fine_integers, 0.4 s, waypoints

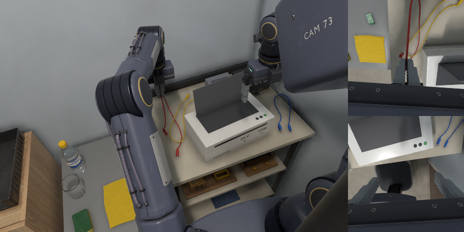R 402 -192 288, 0 0 -100, 0 -100 0, 110. L 585 100 228, 0 0 -100, 0 -100 0, 3. Base. Camera -79 183 825, 67 -12 -74, -27 -96 -9
40226,-19185,28812,-31411,8,28,11000,58451,9965,22766,31409,78,-8,311,0,0,0

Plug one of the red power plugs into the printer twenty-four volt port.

40229,-19203,28809,-31414,9,12,11000,58256,10110,22690,31409,78,-8,429,0,0,0
